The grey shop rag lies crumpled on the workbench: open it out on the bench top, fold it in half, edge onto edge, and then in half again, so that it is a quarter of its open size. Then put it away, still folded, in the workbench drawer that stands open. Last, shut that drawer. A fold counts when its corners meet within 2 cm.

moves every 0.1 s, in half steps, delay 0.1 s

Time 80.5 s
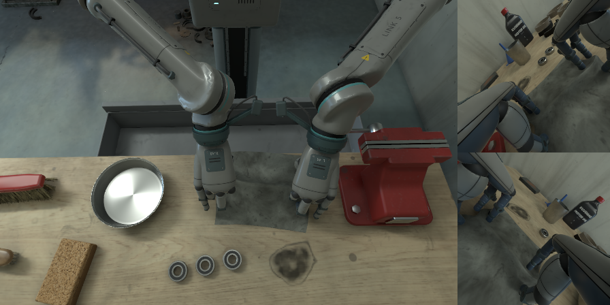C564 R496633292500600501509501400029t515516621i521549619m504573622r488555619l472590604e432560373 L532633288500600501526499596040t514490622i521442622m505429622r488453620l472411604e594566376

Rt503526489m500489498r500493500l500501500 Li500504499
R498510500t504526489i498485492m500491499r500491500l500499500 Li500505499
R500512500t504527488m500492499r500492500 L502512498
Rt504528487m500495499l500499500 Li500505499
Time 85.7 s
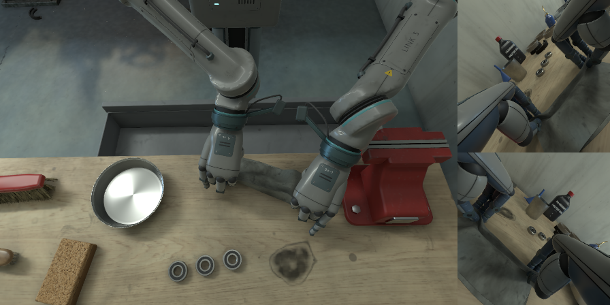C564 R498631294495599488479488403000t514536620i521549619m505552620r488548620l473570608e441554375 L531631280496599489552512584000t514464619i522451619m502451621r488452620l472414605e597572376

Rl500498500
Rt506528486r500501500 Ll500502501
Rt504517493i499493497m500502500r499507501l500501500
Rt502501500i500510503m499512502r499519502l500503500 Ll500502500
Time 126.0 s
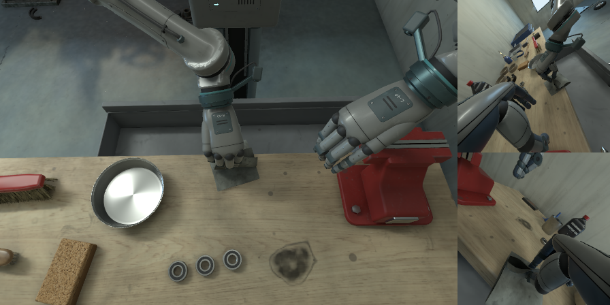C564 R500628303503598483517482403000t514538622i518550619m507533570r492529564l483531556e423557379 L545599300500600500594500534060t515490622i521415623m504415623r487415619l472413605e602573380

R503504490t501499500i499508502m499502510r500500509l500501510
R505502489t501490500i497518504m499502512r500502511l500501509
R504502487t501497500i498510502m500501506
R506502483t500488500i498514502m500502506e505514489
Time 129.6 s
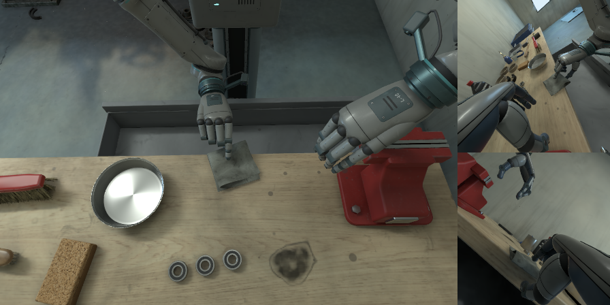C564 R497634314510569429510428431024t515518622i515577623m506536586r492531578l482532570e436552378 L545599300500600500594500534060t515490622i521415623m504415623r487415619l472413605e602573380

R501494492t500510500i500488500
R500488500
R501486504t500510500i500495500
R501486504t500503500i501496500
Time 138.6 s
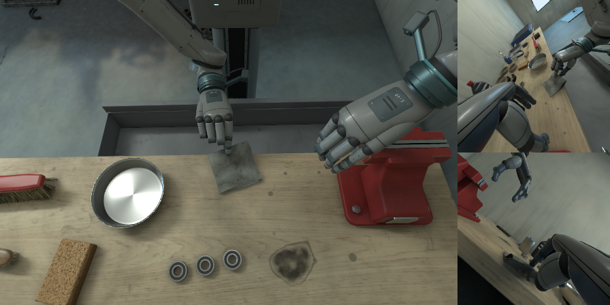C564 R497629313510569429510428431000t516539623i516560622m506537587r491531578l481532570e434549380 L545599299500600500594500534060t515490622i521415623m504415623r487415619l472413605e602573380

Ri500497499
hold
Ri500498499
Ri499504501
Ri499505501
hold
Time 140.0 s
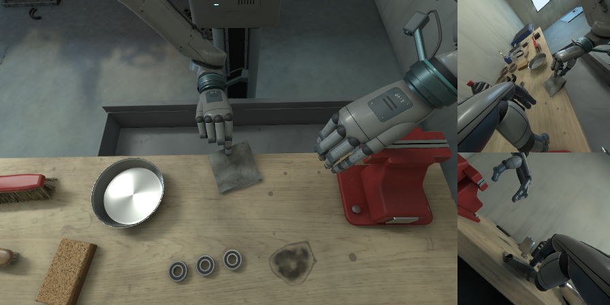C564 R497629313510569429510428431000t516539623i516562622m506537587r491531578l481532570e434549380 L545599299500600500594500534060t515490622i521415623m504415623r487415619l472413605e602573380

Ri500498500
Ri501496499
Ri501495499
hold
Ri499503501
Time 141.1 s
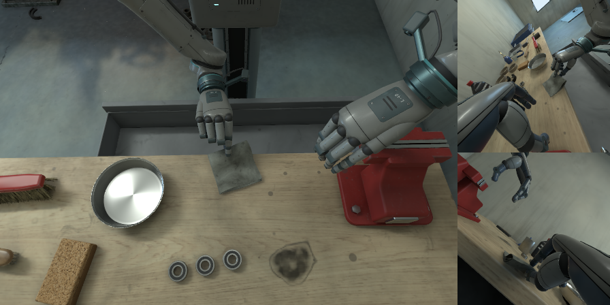C564 R497629313510569429510428431000t516539623i516562622m506537587r491531578l481532570e434549380 L545599299500600500594500534060t515490622i521415623m504415623r487415619l472413605e602573380

Ri499504501
hold
Ri499503500
Ri500497499
Ri500498500
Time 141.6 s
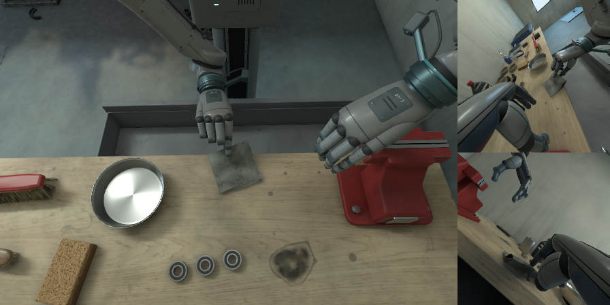C564 R497629313510569429510428431000t516539623i516563622m506537587r491531578l481532570e434549380 L545599299500600500594500534060t515490622i521415623m504415623r487415619l472413605e602573380

Ri500503500
hold
Ri500498500
hold
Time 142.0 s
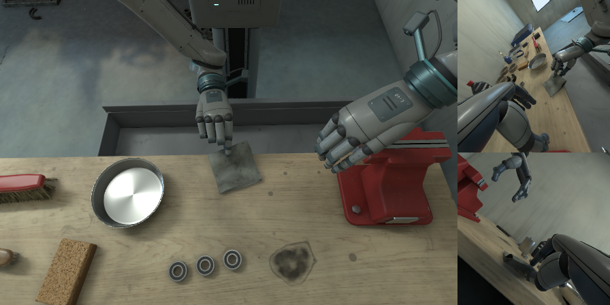C564 R497629313510569429510428431000t516539623i516564623m506537587r491531578l481532570e434549380 L545599299500600500594500534060t515490622i521415623m504415623r487415619l472413605e602573380

Ri500495499
Ri501495499
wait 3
Ri500498499
hold
Ri500499500
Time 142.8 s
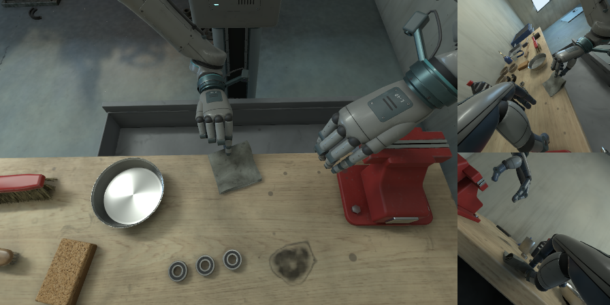C564 R497629313510569429510428431000t515539623i517557621m506536587r491531578l481532570e434549380 L545599299500600500594500534060t515490622i521415623m504415623r487415619l472413605e602573380

Ri499507502
hold
Ri500498499
Ri501496499
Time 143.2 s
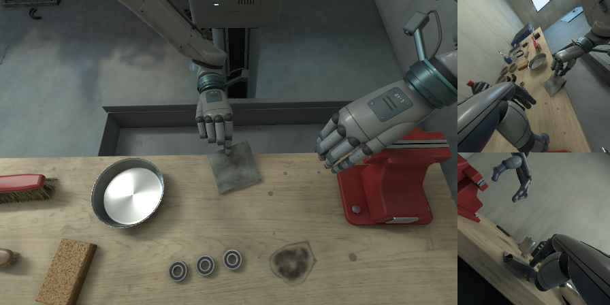C564 R497629313510569429510428431000t515539623i516562622m506536587r491531578l481532570e434549380 L545599299500600500594500534060t515490622i521415623m504415623r487415619l472413605e602573380

Ri500497499
Ri499505501
Ri499506501
hold
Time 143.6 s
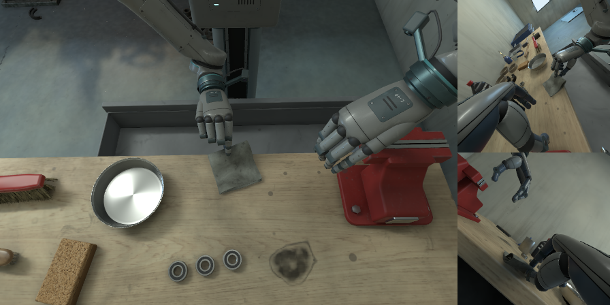C564 R497629313510569429510428431000t515539623i516560621m506536587r491531578l481532570e434549380 L545599299500600500594500534060t515490622i521415623m504415623r487415619l472413605e602573380

hold
hold
Ri500501500
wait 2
Rt500502499i500504501
Rt501515493i501492498m500499498r501499498l501500499
Rt504529484i504476492m501498496r501499496l502499496
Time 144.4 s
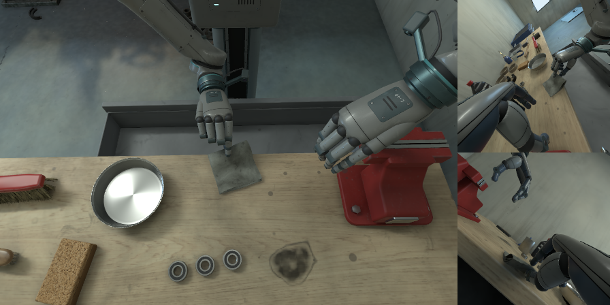C564 R497629313510569429510428431000t516539623i516565622m506536587r491531578l481532570e434549380 L545599299500600500594500534060t515490622i521415623m504415623r487415619l472413605e602573380

Rt506538474i507461482
Rt505534477m501498496r500499496l502500496
Ri506466484m500498496r500499496l502500496
Rm500498496r500499496
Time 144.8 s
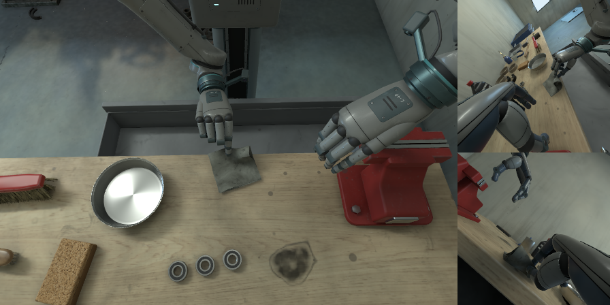C564 R497629313510569429510428431000t517546620i516561622m506537585r492530574l483531565e434549380 L545599299500600500594500534060t515490622i521415623m504415623r487415619l472413605e602573380

Rm500498496r500499496l501499496
Rm500498496r500499496l500499496
Rt505534476i507466483r500499496
Rm501498496r500499496l500500497
Rm501498496r500499496
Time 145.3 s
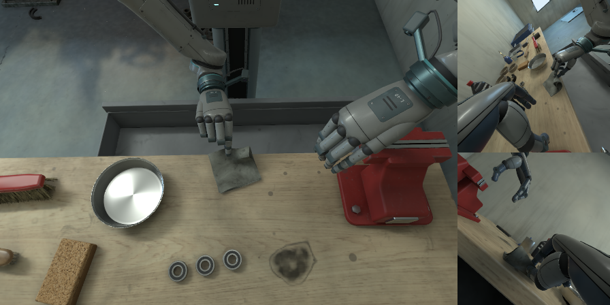C564 R497629313510569429510428431000t517546620i516561622m506537583r492529569l483530560e434549380 L545599299500600500594500534060t515490622i521415623m504415623r487415619l472413605e602573380

Rr500500496l501501498
Rm500498496
Rr500500497
Rr500500497
Rm501499496
Rm501499496
Rr499501498
R500492502504498499500m500499496
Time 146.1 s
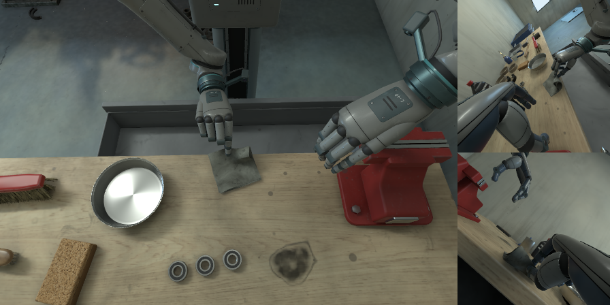C564 R497629313510569429510428431000t517546620i516561622m506536581r492528564l484531557e434549380 L545599299500600500594500534060t515490622i521415623m504415623r487415619l472413605e602573380

R501478506508496501500m500499496
R501464510515490504500m500499496e450486535
R504456516519484505500m500499496e434484548
R503464520519474505500m500499496
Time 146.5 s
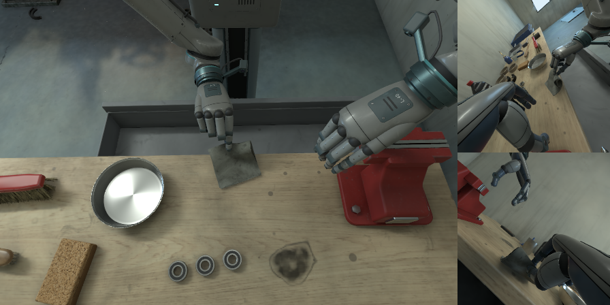C564 R497623314512575435515434426000t517546620i516561622m506536578r492529564l483531557e428547385 L545599299500600500594500534060t515490622i521415623m504415623r487415619l472413605e602573380

R501478524519462507500m500499496
R497494525518456510500t505534476m501499496
R498504527516452510500
R498510527515450508500m500499497
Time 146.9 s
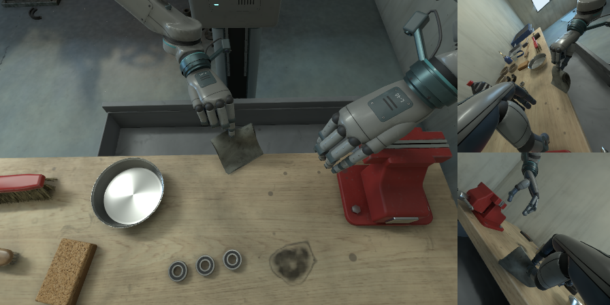C564 R498620320523584450540445426000t517546620i516561622m507535574r492529564l483531556e413547395 L545599300500600500594500534060t515490622i521415623m504415623r487415619l472413605e602573380

R500510526515448508500m500498498
R497510525514450510500i507465483
R497510523514450510500m500499498
R499510520513456508500m500499498
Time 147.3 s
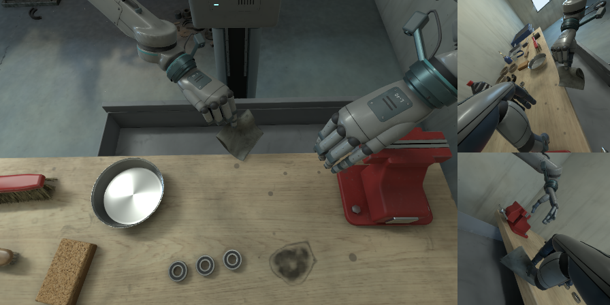C564 R498622327532590469569456443000t518546620i516561622m507533572r492529564l483531556e404551400 L545599300500600500594500534060t515490622i521415623m504415623r487415619l472413605e602573380

R498508516511466507500
R499506510506480503500
hold
hold
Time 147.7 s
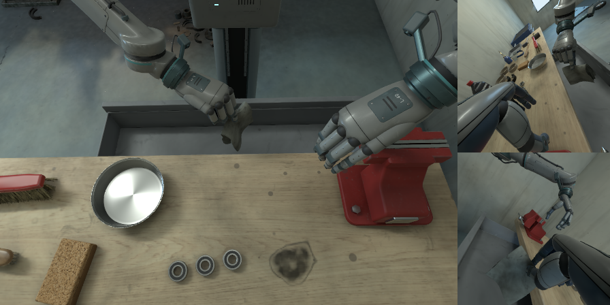C564 R498623330533593482582462456000t518546620i516561622m507533571r492529564l483531556e403553399 L545599299500600500594500534060t515490622i521415623m504415623r487415619l472413605e602573380

hold
hold
hold
hold
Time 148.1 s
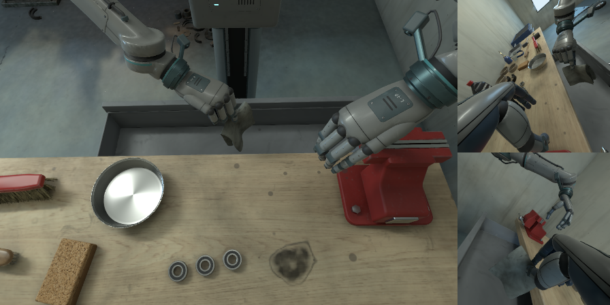C564 R498623330533593482582462456000t518546620i516561622m507533571r492529564l483531556e403553399 L545599299500600500594500534060t515490622i521415623m504415623r487415619l472413605e602573380

hold
hold
hold
hold
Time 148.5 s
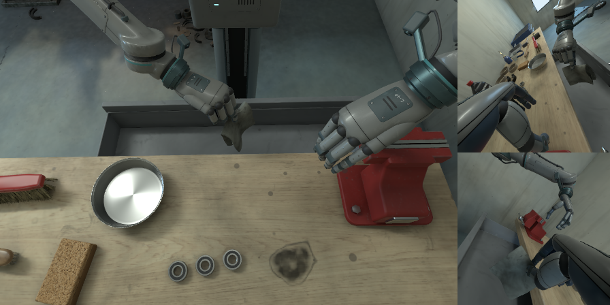C564 R498623330533593482582462456000t518546620i516561622m507533571r492529564l483531556e403553399 L545599299500600500594500534060t515490622i521415623m504415623r487415619l472413605e602573380

hold
hold
hold
hold
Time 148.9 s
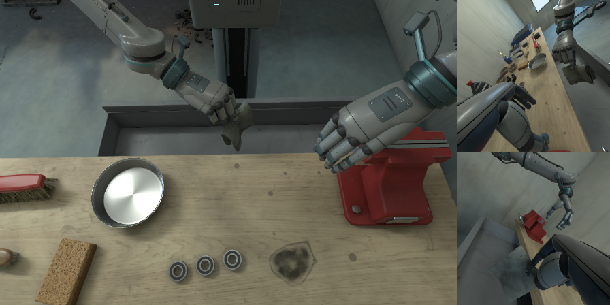C564 R498623330533593482582462456000t518546620i516561622m507533571r492529564l483531556e403553399 L545599299500600500594500534060t515490622i521415623m504415623r487415619l472413605e602573380

hold
hold
hold
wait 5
R506518499500490500500
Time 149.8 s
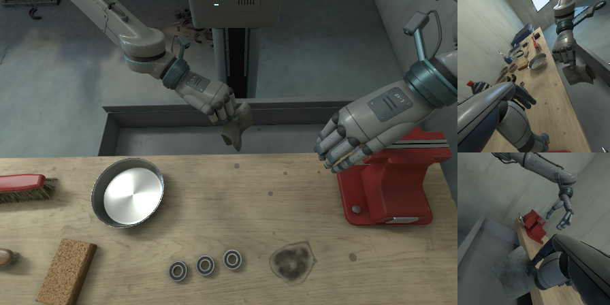C564 R498623330533593482582462456000t518546620i516561622m507533571r492529564l483531556e403553399 L545599299500600500594500534060t515490622i521415623m504415623r487415619l472413605e602573380

R512540500500478500500
R520562499500470498500
R524574499499464496500
R524582501499460494500
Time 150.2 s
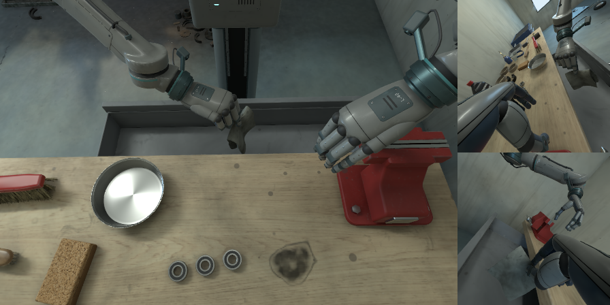C564 R501631330536592487587462468000t518546620i516561622m507533571r492529564l483531556e402562392 L545598300500600500594500534060t515490622i521415623m504415623r487415619l472413605e602573380

R519580503499460494500e515578447
R496566503499472494500
R474550502499484492500
R460538502501492490500
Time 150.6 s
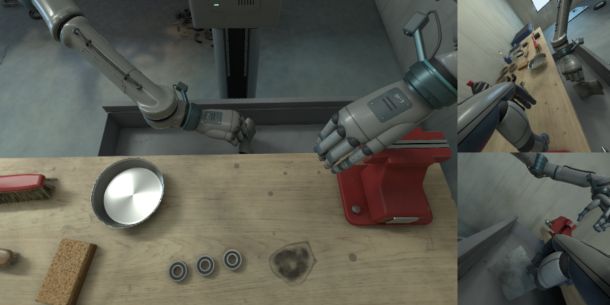C564 R504648331541591497591459493000t519546620i516561622m507533571r492529564l483531556e404578382 L545599299500600500594500534060t515490622i521415623m504415623r487415619l472413605e602573380

R456534500501496490500
R458534500499498492500
R462536499499498494500
R464536499501500494500
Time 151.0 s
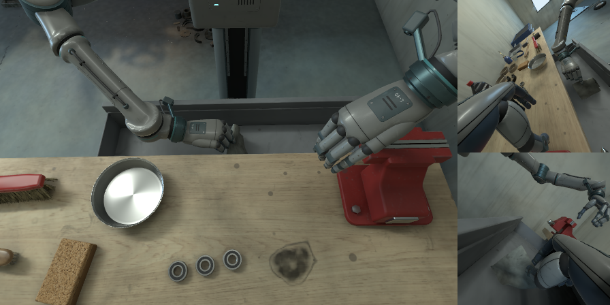C564 R495656331548588498588452497000t519546620i516561622m507533571r492529564l483531556e399587384 L545598299500600500594500534060t515490622i521415623m504415623r487415619l472413605e602573380

R464536501501500494500
R466534501499500494500
R470530500499500496500
R476526499500500498500
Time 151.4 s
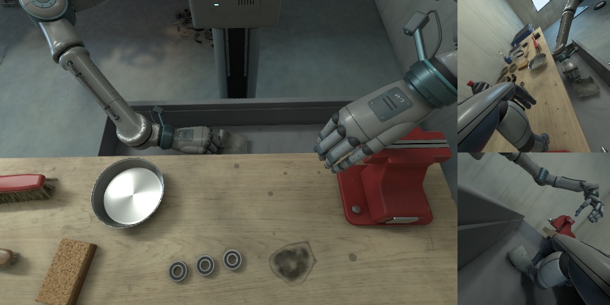C564 R487664331552585498585448497000t519546620i516561622m507533571r492529564l483531556e396594387 L545599299500600500594500534060t515490622i521415623m504415623r487415619l472413605e602573380

R484518500
R492508499
hold
hold
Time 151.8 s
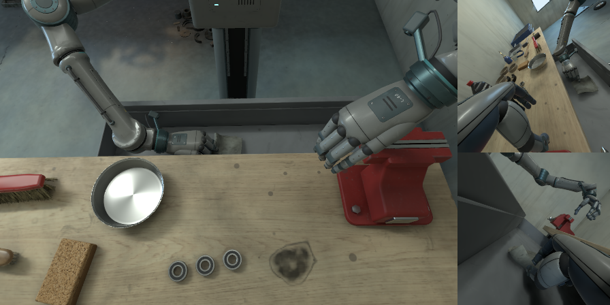C564 R483668330553585498585447497000t519546620i516561622m507533571r492529564l483531556e395596388 L545599299500600500594500534060t515490622i521415623m504415623r487415619l472413605e602573380

hold
R504488501500500498500
R506472501499500496500
R510456499501500494500
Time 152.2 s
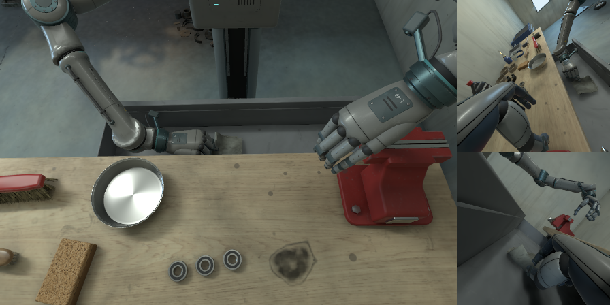C564 R484666331554584498584446497000t519546620i516561622m507533571r492529564l483531556e395596388 L545599299500600500594500534060t515490622i521415623m504415623r487415619l472413605e602573380

R514448498501500492500
R522448501499500492500
R530452500499500492500
R544464500501500492500
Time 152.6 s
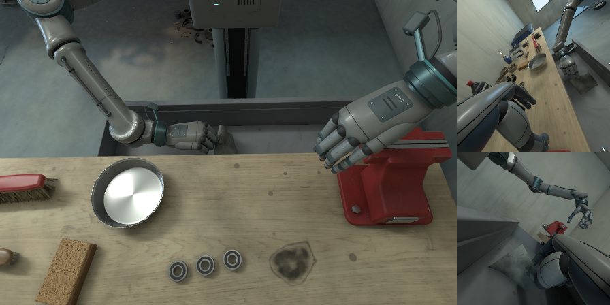C564 R488655331558581498581442497000t519546620i516561622m507533571r492529564l483531556e394593389 L545599299500600500594500534060t515490622i521415623m504415623r487415619l472413605e602573380

R557478500501500492500
R564484499499500492500
R564488499499500492500
R563488499499500490500
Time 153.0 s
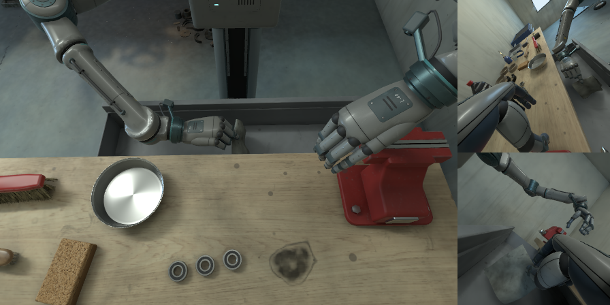C564 R501650330563578498578437497000t519547620i516561622m507533571r492529564l483531556e397593386 L545599299500600500594500534060t515490622i521415623m504415623r487415619l472413605e602573380

R565488501499500490500
R565488501499500492500
R561488500499500492500
R550490499
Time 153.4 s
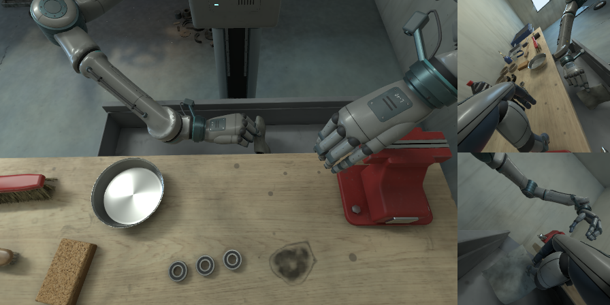C564 R515647331567574498574433498000t519547620i516561622m507533571r492529564l483531556e403596380 L545599299500600500594500534060t515490622i521415623m504415623r487415619l472413605e602573380

R536494499499500496500
R518496499
hold
hold
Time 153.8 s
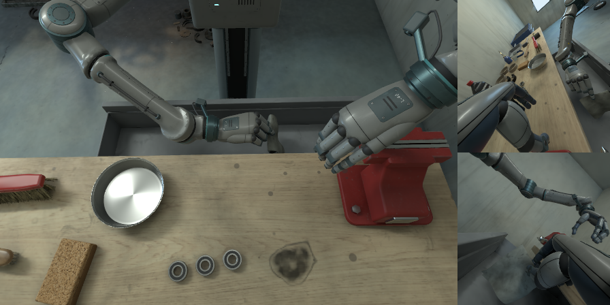C564 R522645330569572498572431498000t519547620i516562622m507533571r492529564l483531556e407598376 L545599299500600500594500534060t515490622i521415623m504415623r487415619l472413605e602573380

hold
hold
hold
hold
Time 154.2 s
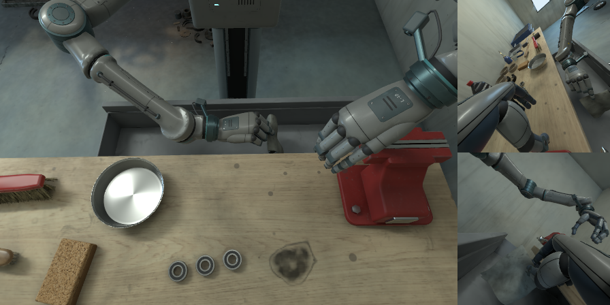C564 R522645330569572498572431498000t519547620i516562622m507533571r492529564l483531556e407598377 L545599299500600500594500534060t515490622i521415623m504415623r487415619l472413605e602573380

hold
hold
hold
hold
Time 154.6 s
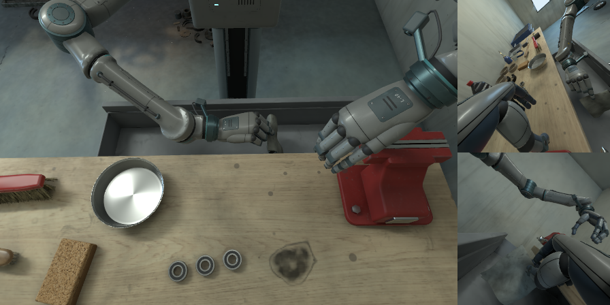C564 R522645331569572498572431498000t519547620i516562622m507533571r492529564l483531556e407598377 L545599299500600500594500534060t515490622i521415623m504415623r487415619l472413605e602573380

hold
R492508501
R484518502
R476522501
R466524501
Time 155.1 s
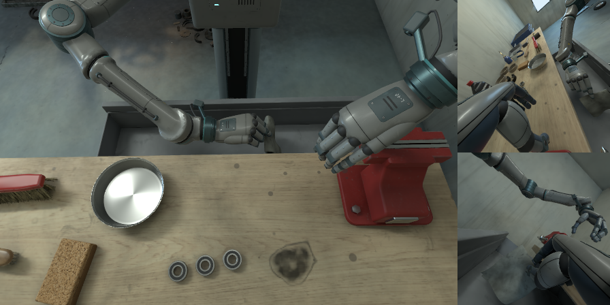C564 R519648331569572498572431498000t519547620i516562622m507533571r492529564l483531556e406599377 L545599299500600500594500534060t515490622i521415623m504415623r487415619l472413605e602573380

R458520500
R453512498500500502500
R451510499
R454510500500500502500
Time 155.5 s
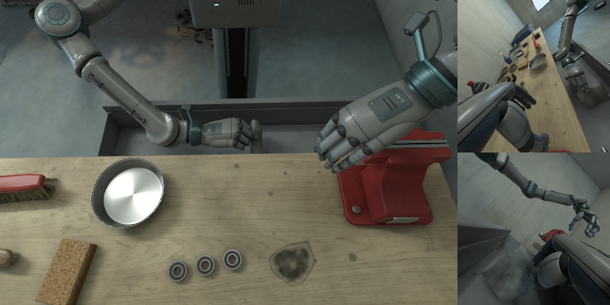C564 R510651331569573498573431498000t519547620i516562622m507533571r492529564l483531556e402600381 L545599299500600500594500534060t515490622i521415623m504415623r487415619l472413605e602573380

R454514500
R456518500501500504500
R456520500
R456518500501500504500
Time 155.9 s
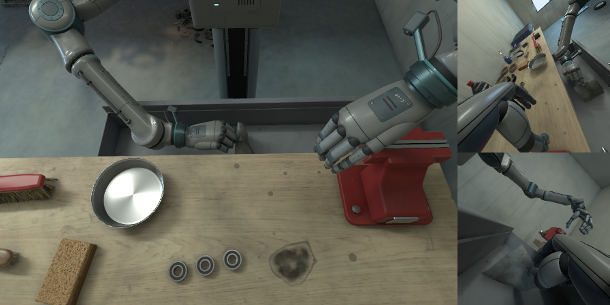C564 R500655331567574497574433497000t519547620i516562622m507533571r492529564l483531556e398600385 L545599299500600500594500534060t515490622i521415623m504415623r487415619l472413605e602573380

R456518500501500504500
R456518500501500506500
R458520500501498506500
R460520500501498506500
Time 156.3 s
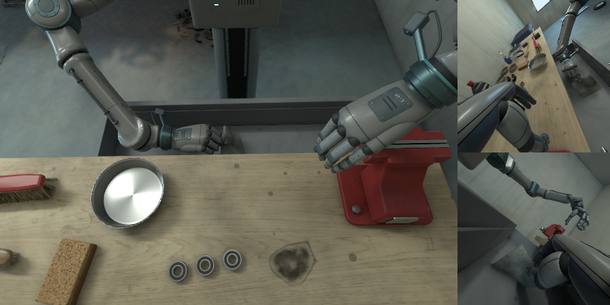C564 R490659331565576498576435497000t519547620i516561622m507533571r492529564l483531556e395599388 L545599299500600500594500534060t515490622i521415623m504415623r487415619l472413605e602573380

R462522499501500508500
R464522501499500508500
R468522500499500508500
R472520500501500508500
